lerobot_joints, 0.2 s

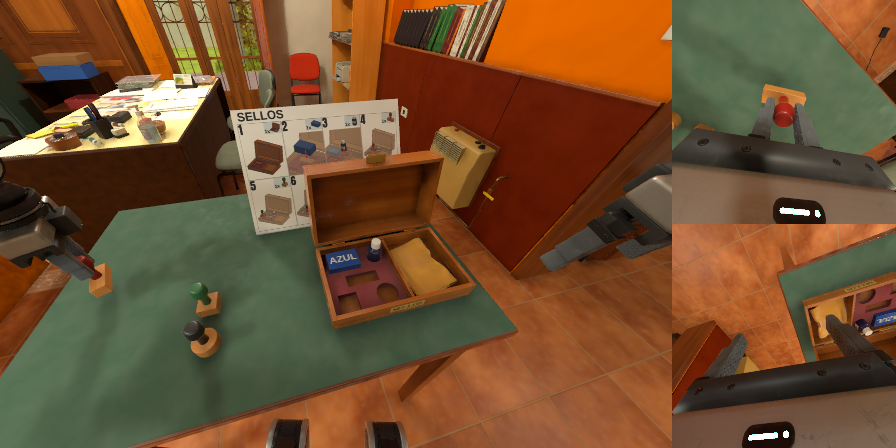R joints 101 90 -76 133 -79 98 -146, 314 -330 201, 20 4 -98, -18 98 0, 110. L joints 70 89 -71 102 89 -89 -37, 361 472 88, 0 0 -100, 77 63 0, 26. Torso joints 329. Base. Camera 123 2 427, 73 1 -68, 2 -100 0
{"right_j1.pos": 101.1, "right_j2.pos": 90.0, "right_j3.pos": -76.3, "right_j4.pos": 132.9, "right_j5.pos": -79.3, "right_j6.pos": 97.9, "right_j7.pos": -146.1, "right_grip.pos": 100, "left_j1.pos": 70.4, "left_j2.pos": 88.8, "left_j3.pos": -71.2, "left_j4.pos": 102.4, "left_j5.pos": 89.3, "left_j6.pos": -89.1, "left_j7.pos": -37.1, "left_grip.pos": 24, "t1.pos": 329.1, "forward.pos": 0.0, "left.pos": 0.0, "turn_left.pos": 0.0}

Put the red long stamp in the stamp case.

{"right_j1.pos": 101.1, "right_j2.pos": 90.0, "right_j3.pos": -76.3, "right_j4.pos": 132.9, "right_j5.pos": -79.3, "right_j6.pos": 97.9, "right_j7.pos": -146.2, "right_grip.pos": 100, "left_j1.pos": 72.4, "left_j2.pos": 87.3, "left_j3.pos": -68.7, "left_j4.pos": 104.7, "left_j5.pos": 90.0, "left_j6.pos": -93.6, "left_j7.pos": -30.9, "left_grip.pos": 20, "t1.pos": 329.1, "forward.pos": -0.1, "left.pos": 0.0, "turn_left.pos": 0.0}
